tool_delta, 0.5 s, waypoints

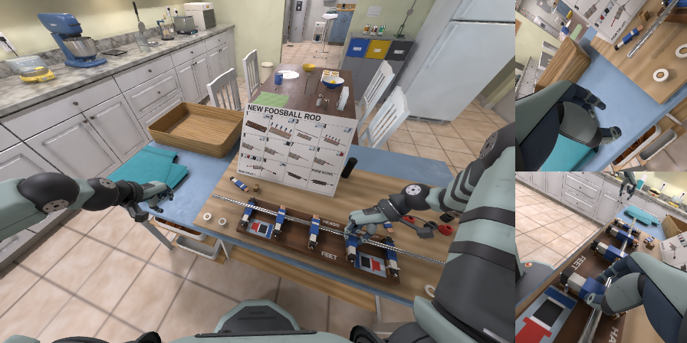R 289 518 199, -17 89 -43, -94 -3 33, 10, tips 12 24 104, 12 57 106, 6 37 53, -8 36 47. L -295 477 297, 0 100 -1, -33 -1 -95, 21, tips 12 -16 104, 12 -63 105, 5 -37 63, -9 -34 55. Base. Camera 1413, 0 74 68, 100 0 0

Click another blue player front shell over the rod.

R503500494500500501508t500493500i500507500m500500502r500500502 L500500500500500500501t500500500i500500500m500500500r500500499 B500500500
